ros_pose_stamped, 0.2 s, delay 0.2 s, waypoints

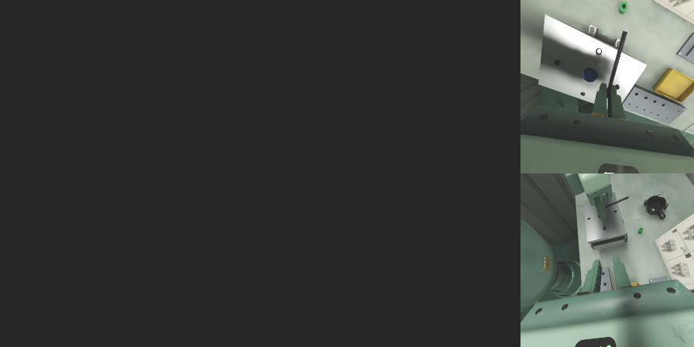R 420 -104 268, 0 71 -71, 100 0 0, 22. L 420 79 204, 0 0 -100, 20 -98 0, 4. Base. Camera 265 -479 287, 26 92 -27, 95 -29 -7
right_pose: {position: {x: 0.4198, y: -0.1038, z: 0.2676}, orientation: {x: -0.652, y: -0.654, z: -0.271, w: 0.272}}
right_gripper: {position: 0.0217}
left_pose: {position: {x: 0.4205, y: 0.0788, z: 0.2038}, orientation: {x: 0.995, y: 0.102, z: 0.001, w: 0.001}}
left_gripper: {position: 0.0045}
base: {forward: 0.0000, left: 0.0000, turn_left: 0.000}

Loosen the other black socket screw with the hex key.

right_pose: {position: {x: 0.4194, y: -0.1037, z: 0.2679}, orientation: {x: -0.652, y: -0.654, z: -0.271, w: 0.272}}
left_pose: {position: {x: 0.4191, y: 0.0896, z: 0.2053}, orientation: {x: 0.999, y: -0.033, z: 0.000, w: -0.001}}
left_gripper: {position: 0.0000}
base: {forward: -0.0002, left: -0.0004, turn_left: 0.000}
